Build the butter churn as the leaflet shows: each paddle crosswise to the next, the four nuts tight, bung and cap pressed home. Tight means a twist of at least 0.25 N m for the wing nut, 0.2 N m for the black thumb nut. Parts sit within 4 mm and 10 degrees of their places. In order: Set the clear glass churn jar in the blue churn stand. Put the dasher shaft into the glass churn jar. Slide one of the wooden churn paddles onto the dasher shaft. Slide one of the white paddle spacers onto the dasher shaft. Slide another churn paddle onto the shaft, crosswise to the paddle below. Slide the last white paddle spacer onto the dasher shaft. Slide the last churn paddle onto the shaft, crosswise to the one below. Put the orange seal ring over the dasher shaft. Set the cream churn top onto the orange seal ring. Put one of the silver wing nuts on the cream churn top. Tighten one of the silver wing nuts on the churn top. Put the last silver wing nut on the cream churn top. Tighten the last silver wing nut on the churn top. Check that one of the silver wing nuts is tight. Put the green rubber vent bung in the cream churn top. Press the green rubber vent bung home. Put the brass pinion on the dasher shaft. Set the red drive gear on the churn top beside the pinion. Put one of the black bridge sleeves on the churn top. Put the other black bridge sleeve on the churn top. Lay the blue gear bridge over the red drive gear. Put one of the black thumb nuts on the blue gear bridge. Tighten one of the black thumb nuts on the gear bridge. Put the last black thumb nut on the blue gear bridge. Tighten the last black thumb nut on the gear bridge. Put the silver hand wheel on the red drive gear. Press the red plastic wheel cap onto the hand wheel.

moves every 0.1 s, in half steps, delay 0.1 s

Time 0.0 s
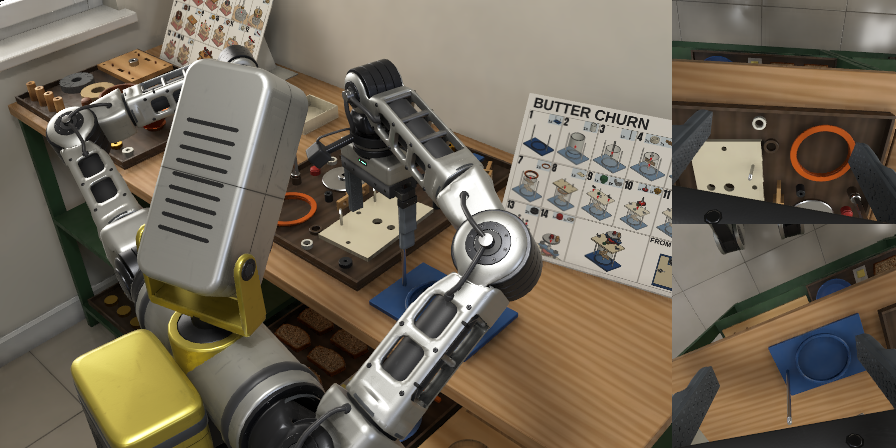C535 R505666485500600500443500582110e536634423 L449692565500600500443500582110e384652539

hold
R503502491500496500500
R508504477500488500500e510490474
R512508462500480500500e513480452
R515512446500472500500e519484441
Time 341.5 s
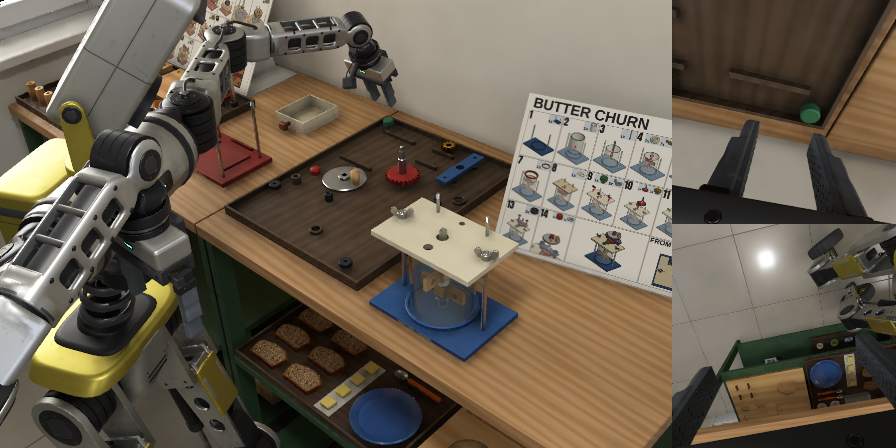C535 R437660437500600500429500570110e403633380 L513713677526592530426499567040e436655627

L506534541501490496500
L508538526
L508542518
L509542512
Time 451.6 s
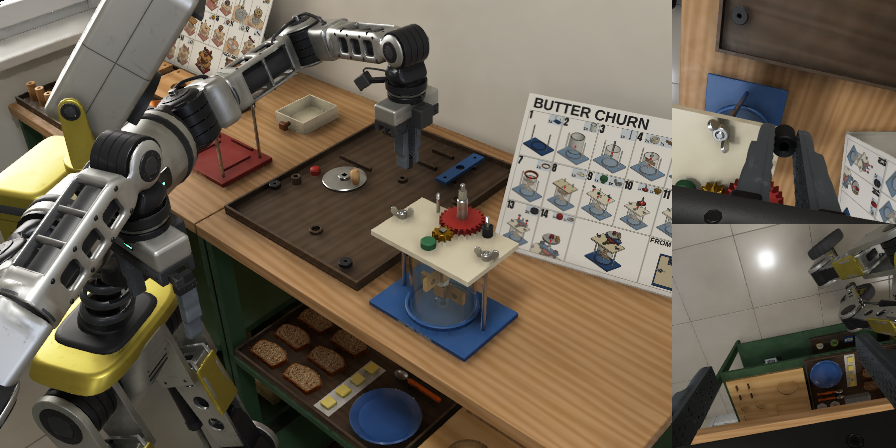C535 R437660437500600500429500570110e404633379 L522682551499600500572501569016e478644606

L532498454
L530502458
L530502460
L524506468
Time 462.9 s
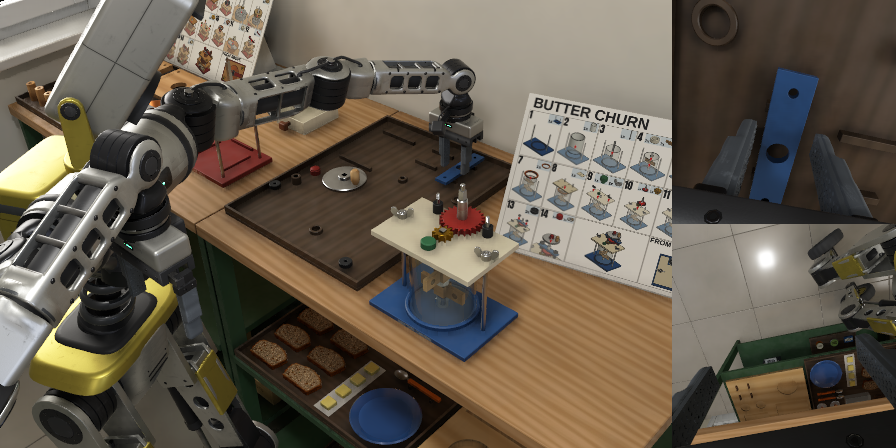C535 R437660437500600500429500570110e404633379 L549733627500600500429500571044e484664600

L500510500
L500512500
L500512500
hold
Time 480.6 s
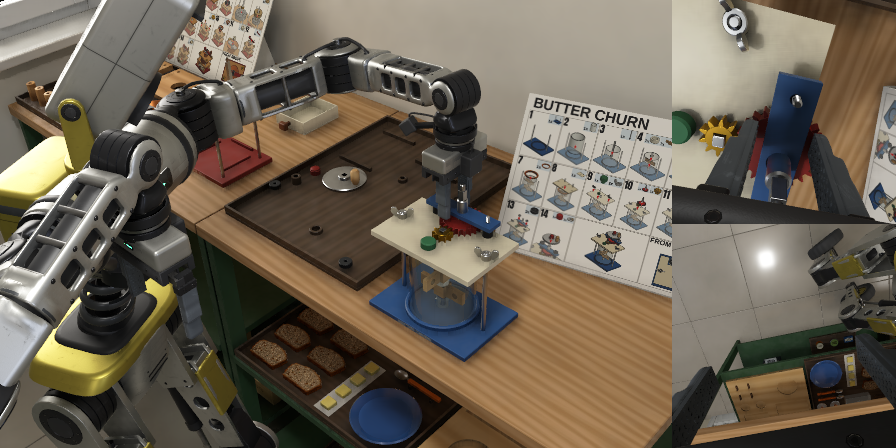C535 R437660437500600500429500570110e404633379 L537691532500600499572500570042e492649588

L460462528502484501500
L448474537502480501500
L445488540500476500500
L450498533499472502500
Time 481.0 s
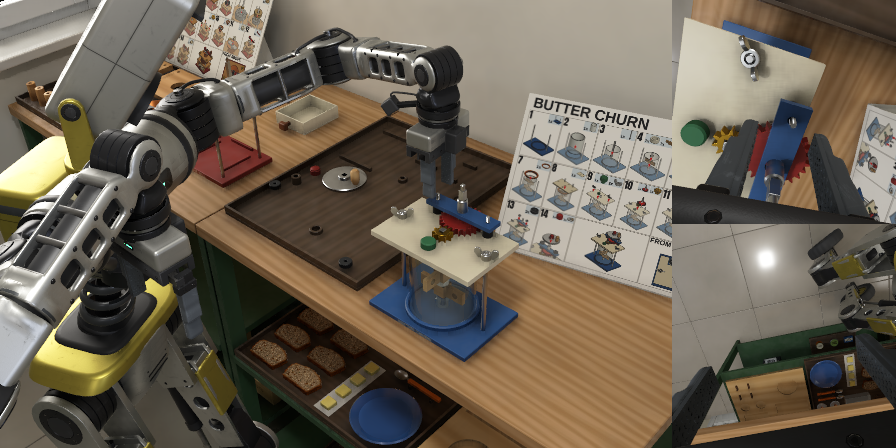C535 R437660437500600500429500570110e404633379 L528685538500600500563499578042e487648597

L456504527499468502500
L460510522502468501500
L459512519502468501500
L461514520499468502500
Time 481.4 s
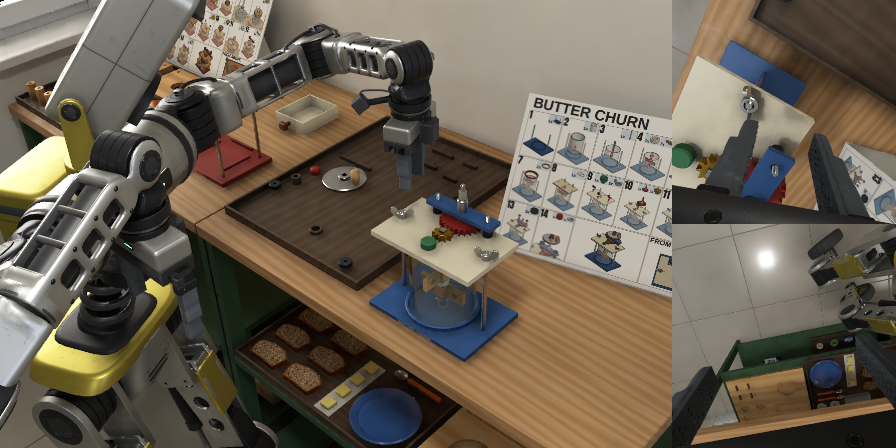C535 R437660437500600500429500570110e404633379 L518686544500600501542499591042e481649604

L463514520499468502500
L464514517500468500500
L465512515500470500500
L462512516500470500500
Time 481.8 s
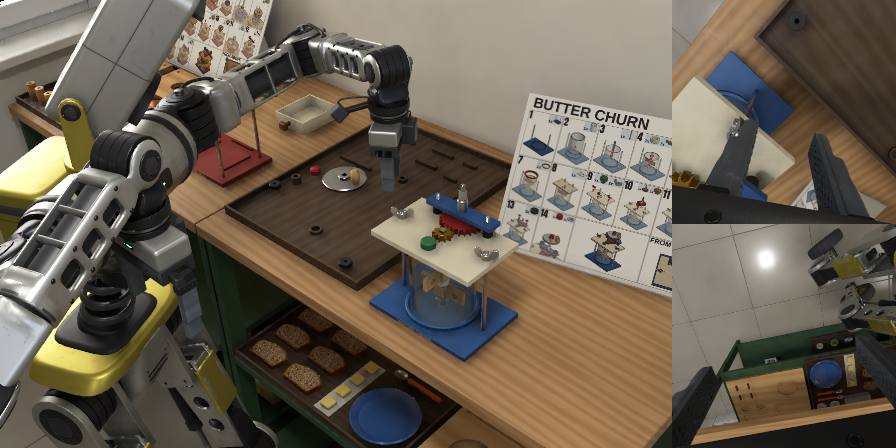C535 R437660437500600500429500570110e404633379 L510689548500600500518500598042e475651610

L462514518500468500500
L463516519499468502500
L467518516499468502500
L470524512500468500500
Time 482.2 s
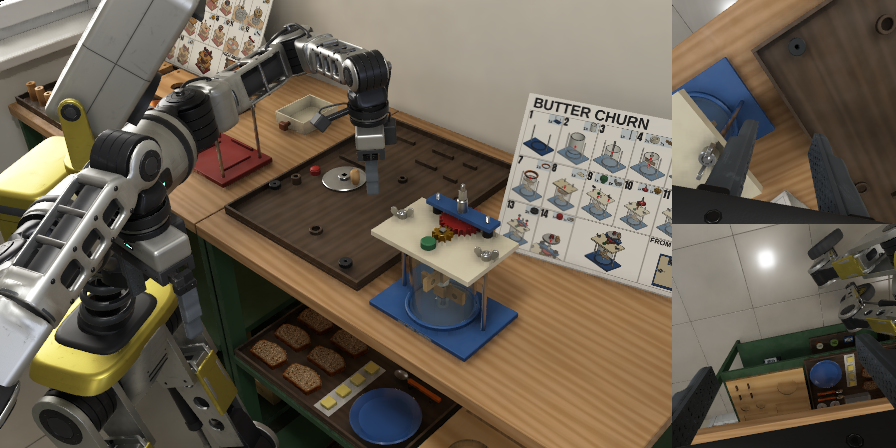C535 R437660437500600500429500570110e404633379 L501692552500600500494500600042e468652615

L475530510500468500500
L480538503500468500500
L481542499500470500500
L481544499500470500500
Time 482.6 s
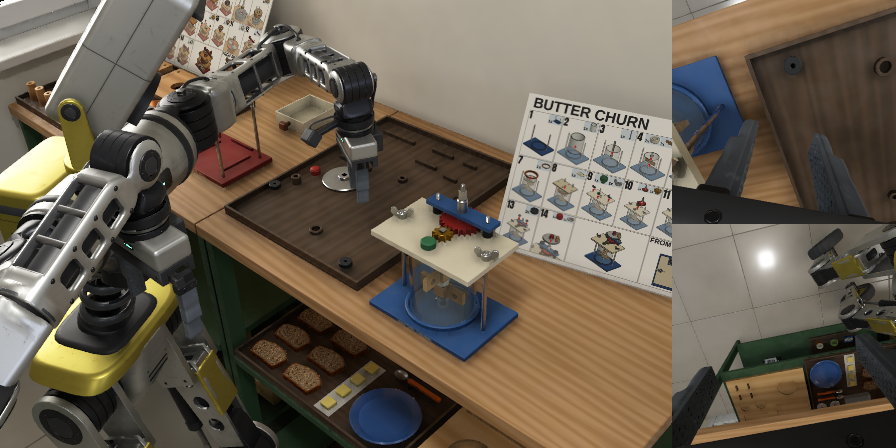C535 R437660437500600500429500570110e404633379 L496700554500600500469500595042e464654618

L481544499500468500500
L479544499500468500500
L481546499500468500500
L483548500500468500500
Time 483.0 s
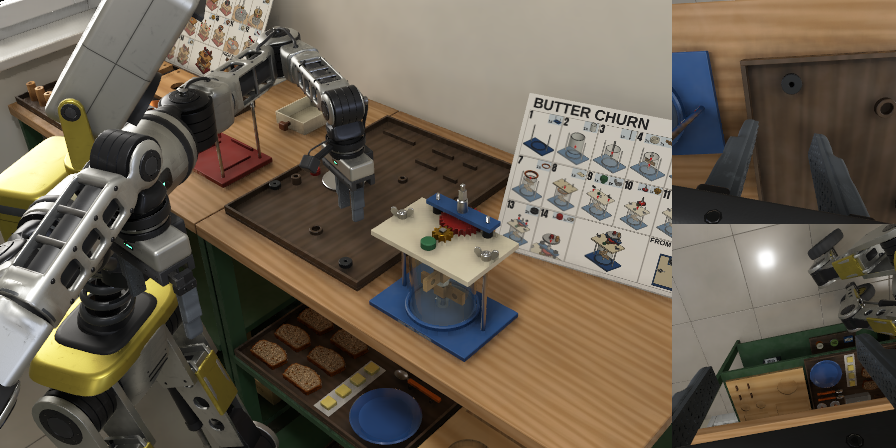C535 R437660437500600500429500570110e404633379 L492710554500600500447500585042e461655619

L487552500500470500500
L491562497500480500500
L491570495500490500500
L492562497
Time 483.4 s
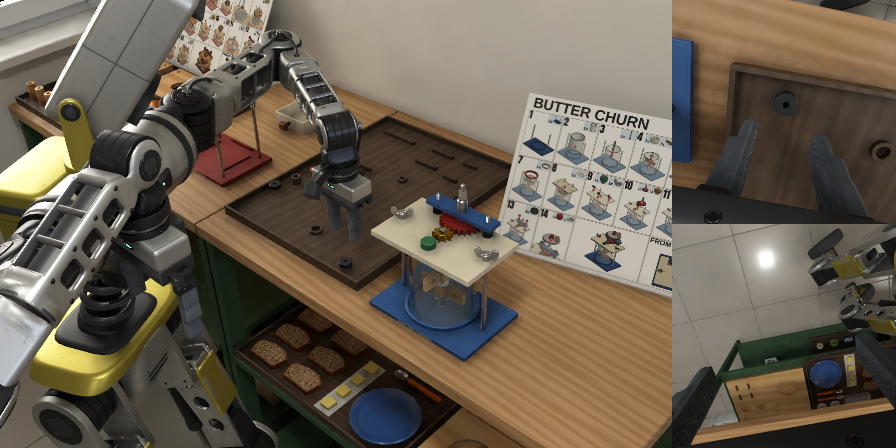C535 R437660437500600500429500570110e404633379 L489723553500600501432499573042e462657619

L496546501
L498524499
hold
hold
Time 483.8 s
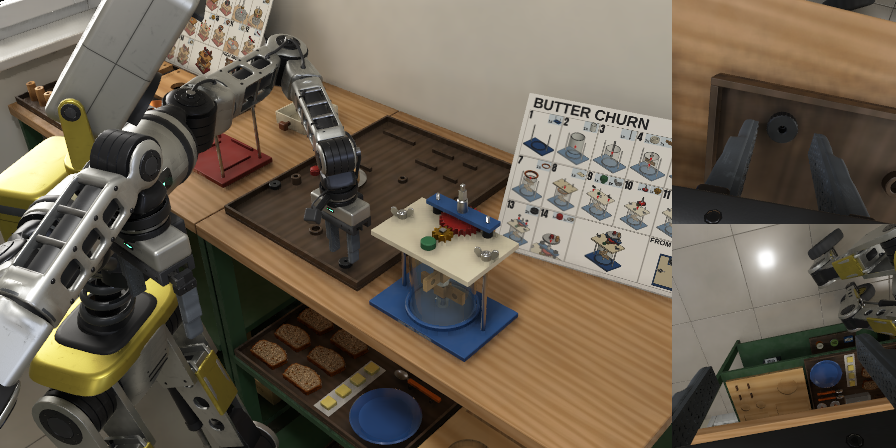C535 R437660437500600500429500570110e404633379 L488731553500600501431499573042e463658618

hold
L500502500500500500494
L500508500
L500510500
L499510502
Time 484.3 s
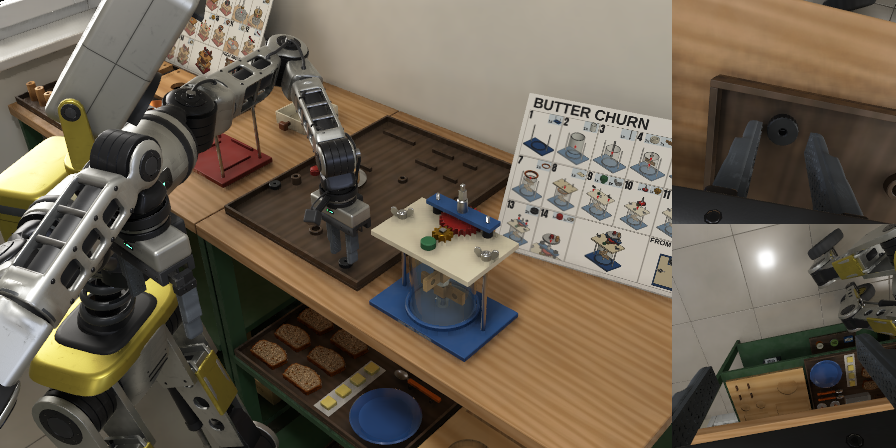C535 R437660437500600500429500570110e404633379 L488732553500600501432499573036e464659618

L499512502
L500512500
L500512500
L500512500
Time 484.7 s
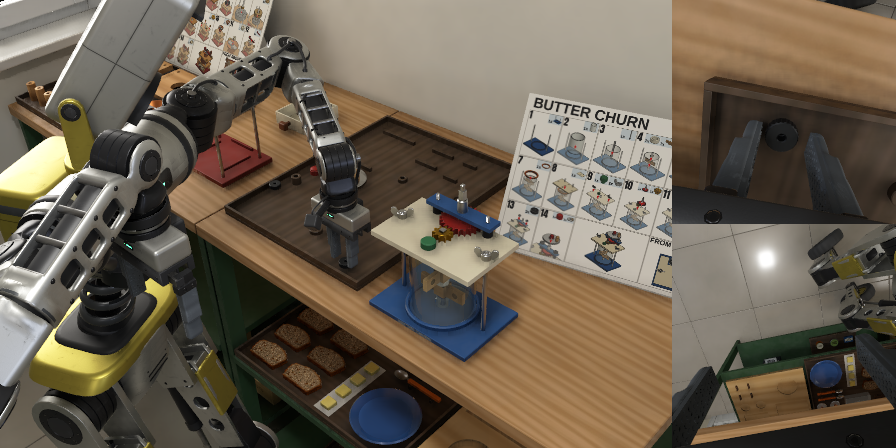C535 R437660437500600500429500570110e404633379 L488735553500600501431499573036e464659618

L500510500
L500508500
hold
hold
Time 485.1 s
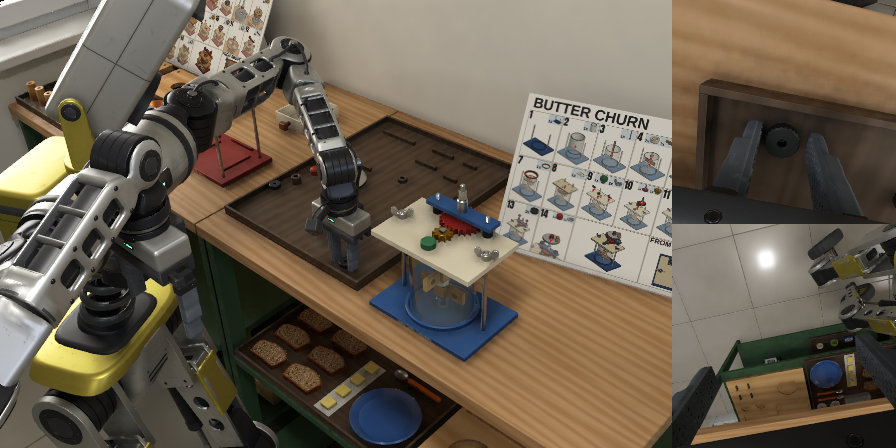C535 R437660437500600500429500570110e404633379 L488737553500600501431499573036e464660617

hold
L500500500500500500493
Le501492503
L500500500500500500493
hold
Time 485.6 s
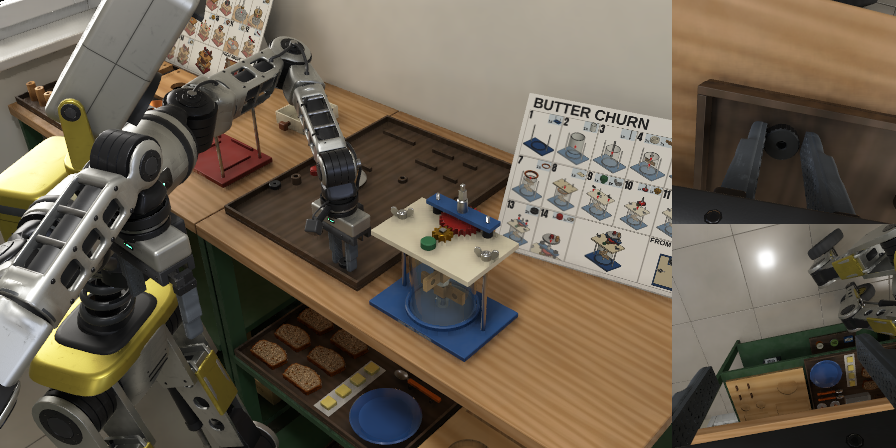C535 R437660437500600500429500570110e404633379 L488737553500600501431499573025e465659617

L500500500500500500493
L500500500
hold
L500500500500500500504
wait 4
L500482500
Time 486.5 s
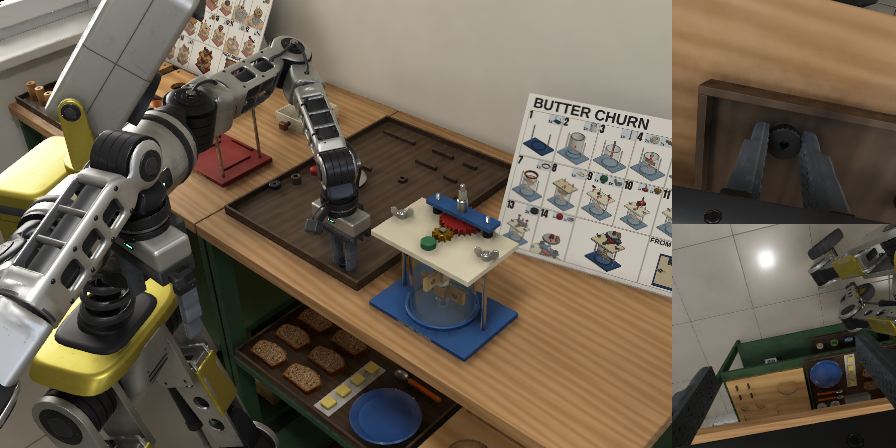C535 R437660437500600500429500570110e404633379 L488737553500600501431500573025e465659617

L501458498
L501436498
L501422498
L501416496
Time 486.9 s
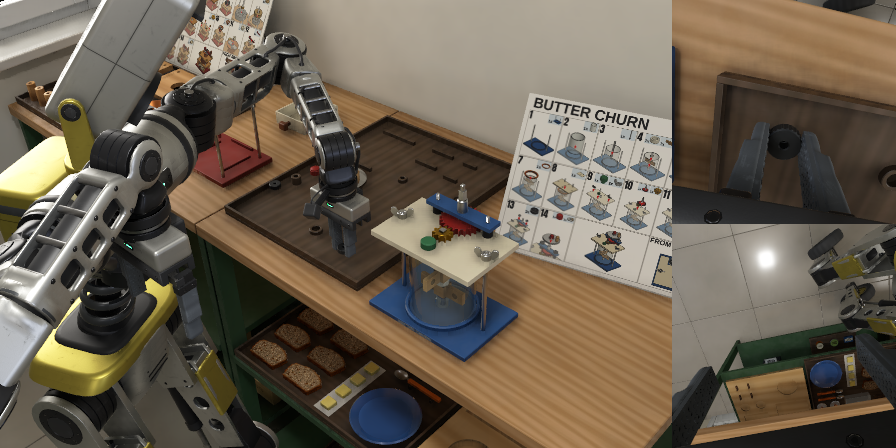C535 R437660437500600500429500570110e404633379 L488724553500600500431500573025e462657619

L506416496
L512418496499494502500
L517422494499486502500
L526426488500478500500
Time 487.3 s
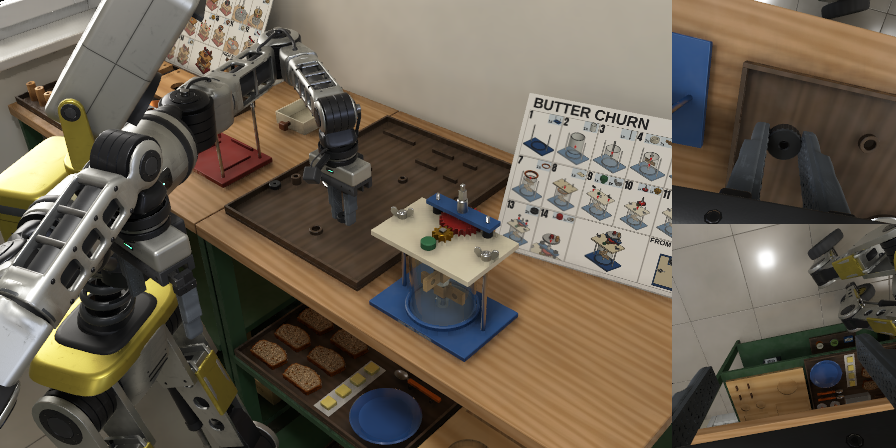C535 R437660437500600500429500570110e404633379 L490705552500600500428500569025e463654618

Re500500500 L534428483500474500500e538480478
L539432476500474500500
L543440471500474500500
L550452467500472500500
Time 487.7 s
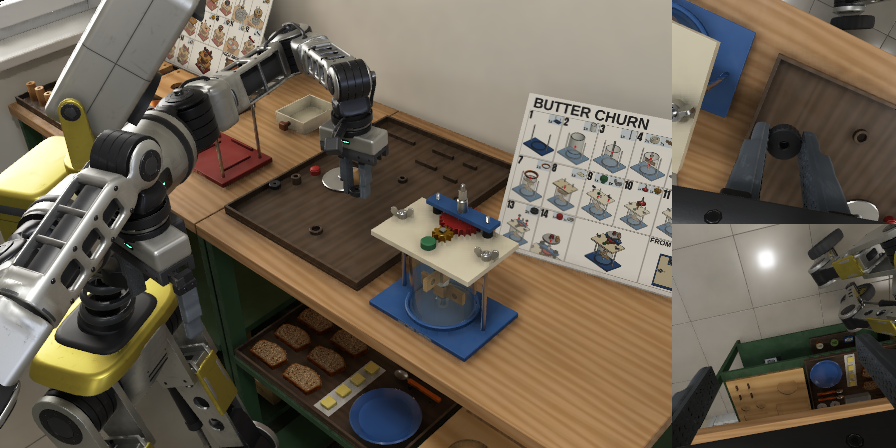C535 R437660437500600500429500570110e404633379 L499690547500600500415500553025e472650612

L560458464500472500500
L567464463500472500500
L571466462501470498500
L573466463501470498500
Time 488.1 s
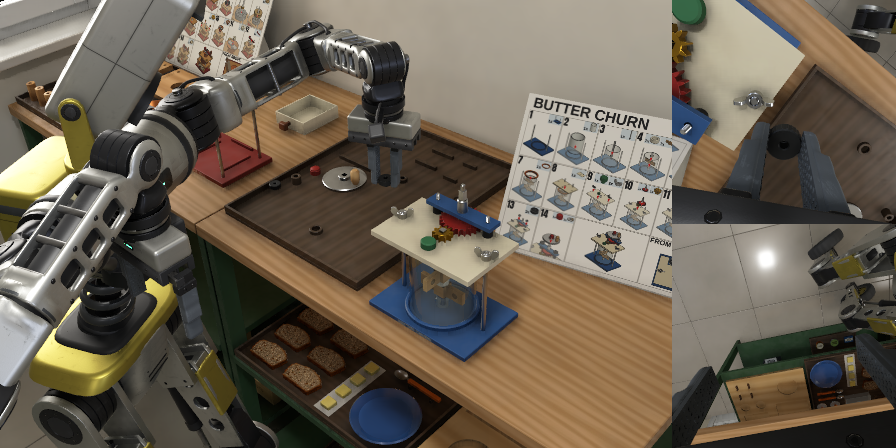C535 R437660437500600500429500570110e404633379 L513681538499600500406499533025e483647601

L573468463501472498500e541474440
L571474462501472498500
L569478461501472498500e529472443
L569490461501476498500e524470439
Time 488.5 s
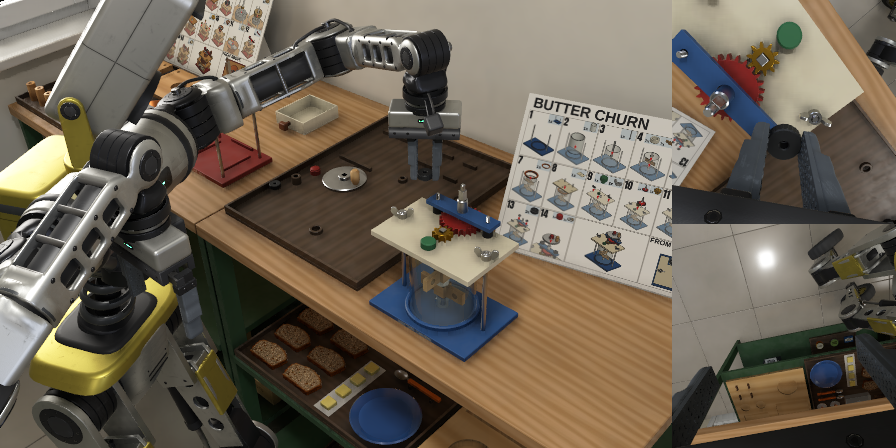C535 R437660437500600500429500570110e404633379 L529675530499600501401499511025e492641587

L572498460499478497500
L572506460499478497500
L571516464501480498500
L557532472501486498500
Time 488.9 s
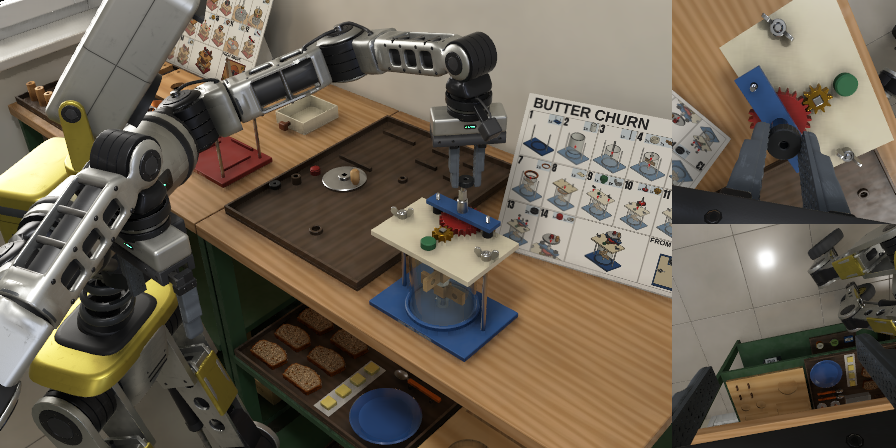C535 R437660437500600500429500570110e404633380 L544676521499600500400499494025e497639572

L539544480501492498500
L520548492
L506542500
L501526503498500499500
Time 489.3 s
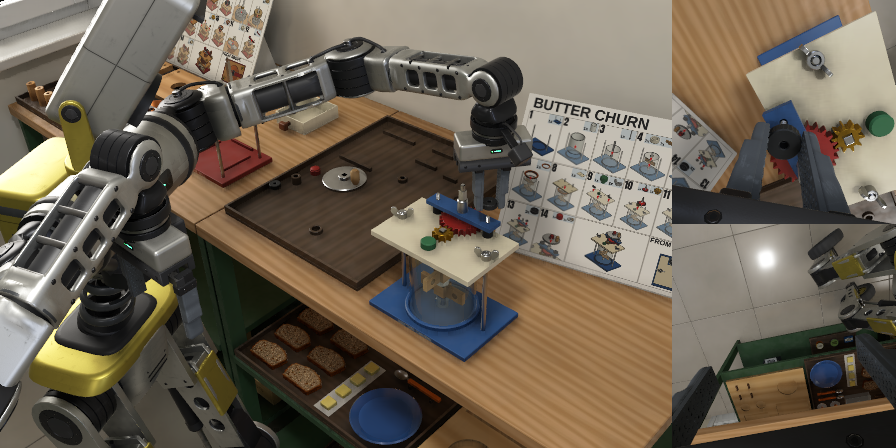C535 R437660437500600500429500570110e404633380 L550685518500600501400500491025e499643567

hold
hold
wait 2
L499500502
L499502502
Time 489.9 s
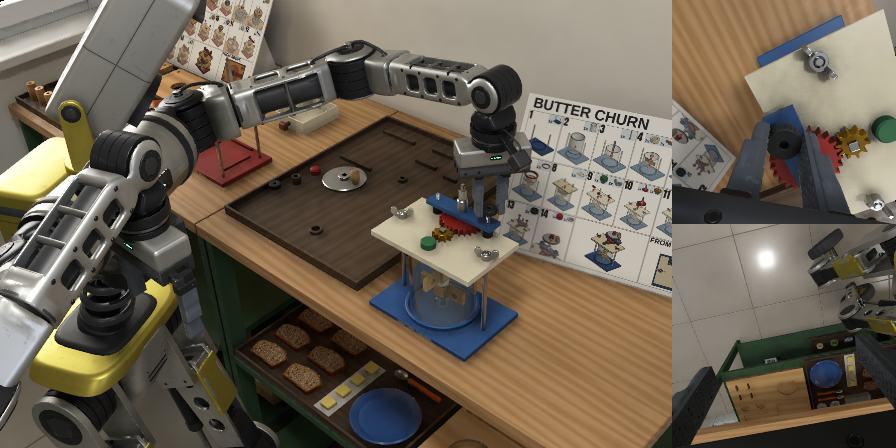C535 R437660437500600500429500570110e404633380 L550687519500600500400500491025e499643568

hold
L500504500
L500504500e500494500
L500504500
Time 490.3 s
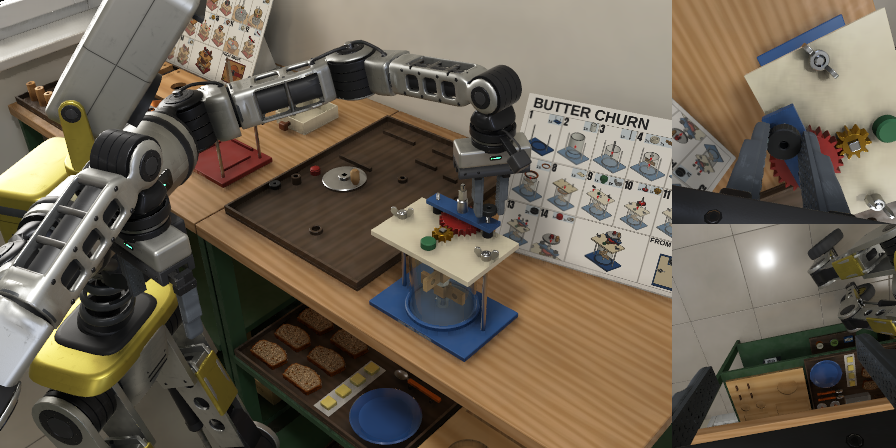C535 R437660437500600500429500570110e404633380 L550687519500600500400500491025e499643569

L500502500
L500506500
hold
L500506500
